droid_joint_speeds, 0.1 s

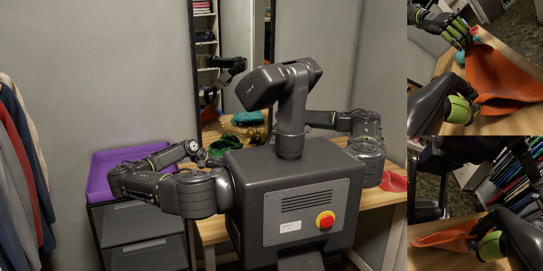R joints 89 43 -93 87 133 -86 -92, 418 -151 953, -8 9 -99, -66 74 12, 3, tips 19 40 123, 21 58 126, 4 57 124, -13 52 122, -27 54 109. L joints 73 38 -81 95 105 -52 -42, 464 38 904, 1 -14 -99, -3 99 -14, 1, tips 17 -45 121, 19 -61 125, 3 -61 126, -13 -54 122, -28 -56 109. Torso joints 407. Base. Camera -564 313 1580, 90 -18 -40, -22 -97 -6

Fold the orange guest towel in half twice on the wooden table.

[-0.19, -0.15, 0.05, -0.41, 0.05, 0.04, -0.14, 1.00, 0.000, 0.000, 0.000, 0.000, 0.000, 0.000, 0.000, 0.000, 0.000, 0.000, 0.000, 0.000, 0.000, 0.000, 0.000, -0.09, -0.07, 0.04, -0.27, 0.08, -0.05, -0.26, 1.00, 0.000, 0.000, 0.000, 0.000, 0.000, 0.000, 0.000, 0.000, 0.000, 0.000, 0.000, 0.000, 0.000, 0.000, 0.000, 0.000, 0.000, 0.000, 0.00]
